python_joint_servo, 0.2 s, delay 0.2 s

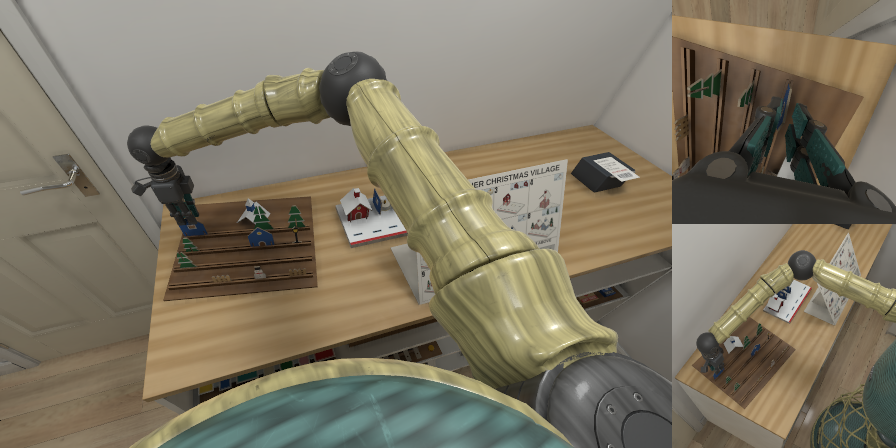R joints 97 9 65 74 105 69 -11, 835 113 101, 0 0 -100, 95 -31 0, 17. Torso joints 745. Base. Head -24 49. Camera 123 -32 741, 61 -26 -75, -40 -92 0
arm.servo_j([1.701, 0.150, 1.130, 1.296, 1.824, 1.207, -0.190])
arm.gripper.move(0.017)
torso.move(0.745)
base.move(0.000, 0.000, 0.000)
head.move(-0.411, 0.847)

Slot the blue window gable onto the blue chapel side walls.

arm.servo_j([1.686, 0.147, 1.122, 1.292, 1.814, 1.191, -0.189])
